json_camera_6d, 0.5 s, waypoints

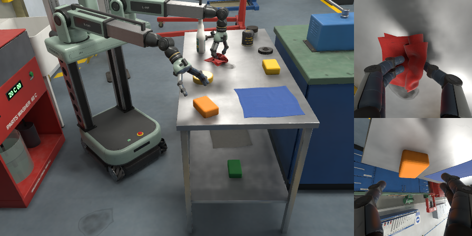R 84 -139 1345, 55 83 -8, 73 -43 53, 116, tips 0 -67 145, 12 66 147, -12 66 147. L 255 -378 1784, 0 84 54, 83 -29 47, 36, tips 0 27 146, 12 -26 147, -12 -26 147. Camera 1553, -6 -82 -57
{"right": {"position": [0.084, -0.139, 1.345], "rotation": [-0.403, 0.352, 0.845, 0.732, -0.430, 0.528], "gripper": 0.116, "thumb": [0.000, -0.067, 0.145], "index": [0.012, 0.066, 0.147], "middle": [-0.012, 0.066, 0.147]}, "left": {"position": [0.255, -0.378, 1.784], "rotation": [-0.553, -0.449, 0.702, 0.833, -0.294, 0.468], "gripper": 0.036, "thumb": [0.000, 0.027, 0.146], "index": [0.012, -0.026, 0.147], "middle": [-0.012, -0.026, 0.147]}}

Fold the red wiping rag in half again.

{"right": {"position": [0.084, -0.139, 1.345], "rotation": [-0.403, 0.352, 0.845, 0.732, -0.430, 0.528], "gripper": 0.116, "thumb": [0.000, -0.067, 0.145], "index": [0.012, 0.066, 0.146], "middle": [-0.012, 0.066, 0.146]}, "left": {"position": [0.267, -0.386, 1.789], "rotation": [-0.553, -0.449, 0.702, 0.832, -0.353, 0.429], "gripper": 0.037, "thumb": [0.000, 0.028, 0.145], "index": [0.012, -0.026, 0.146], "middle": [-0.012, -0.027, 0.147]}}
